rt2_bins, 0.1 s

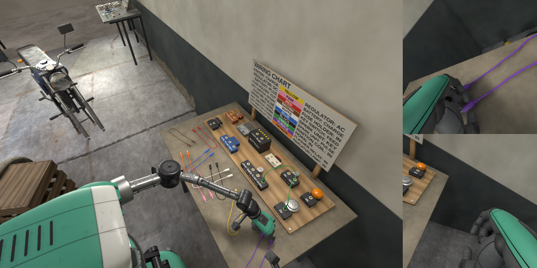R 530 -317 225, 3 8 -100, 97 -26 0, 15, tips 18 26 106, 17 67 107, 6 44 74, -9 40 66, -21 39 59. L 603 -93 2, 3 1 -100, -45 89 0, 8, tips 17 -31 107, 18 -64 108, 7 -43 74, -10 -40 66, -21 -39 60. Base. Camera 294 -289 984, 26 64 -72, 89 -45 -8

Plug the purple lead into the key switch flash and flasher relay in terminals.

0 128 128 128 128 128 128 217 128 128 128 128 128 128 128 128 128 128 128 128 128 128 128 128 129 127 128 128 128 235 128 128 128 128 128 128 128 128 128 128 128 128 128 128 128 128 128 128
